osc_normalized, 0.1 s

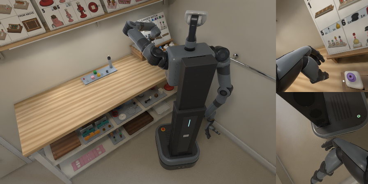R -118 -299 467, -80 -39 -46, 23 52 -82, 96, tips 17 -13 122, 29 106 123, 6 107 125, -18 107 121. L 593 214 1044, 1 0 -100, -52 -85 0, 37, tips 17 -19 124, 26 -72 125, 6 -72 125, -13 -41 64. Base. Camera -859 382 1896, 71 -2 -70, -10 -99 -8

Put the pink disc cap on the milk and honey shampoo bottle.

[0.000, 0.000, 0.000, 0.000, 0.000, 0.000, -1.00, 0.000, 0.000, 0.000, 0.000, 0.000, 0.000, 0.000, 0.000, 0.000, 0.000, 0.000, 0.000, -0.039, 0.144, -0.021, -0.003, -0.003, 0.029, 0.00, 0.000, 0.000, 0.000, 0.000, 0.000, 0.000, 0.000, 0.000, 0.000, 0.000, 0.000, 0.000, 0.000, 0.000, 0.000]
